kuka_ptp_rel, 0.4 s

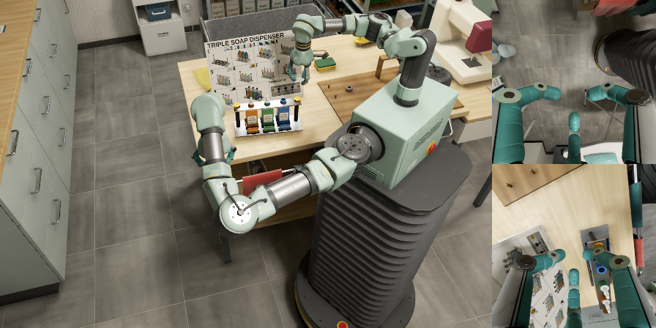R joints 91 33 -85 90 -131 118 99, 549 -175 193, 3 -2 -100, -16 99 -2, 32, tips 0 -24 146, 21 12 147, -21 12 147. L joints 100 84 -69 116 -144 160 -125, 321 460 315, 0 0 -100, 0 -100 0, 44, tips 0 30 132, 26 -15 133, -26 -15 133. Torso joints 432. Base. Camera -355 929 1231, 51 -44 -74, -69 -73 -4

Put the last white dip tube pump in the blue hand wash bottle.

R: PTP_REL {A1 0.25, A2 13.27, A3 -1.38, A4 6.32, A5 0.78, A6 -1.62, A7 -7.16}
R: GRIP(32.4)
L: PTP_REL {A1 -0.03, A2 0.02, A3 -0.01, A4 -0.06, A5 0.01, A6 -0.06, A7 -0.04}
L: GRIP(43.7)
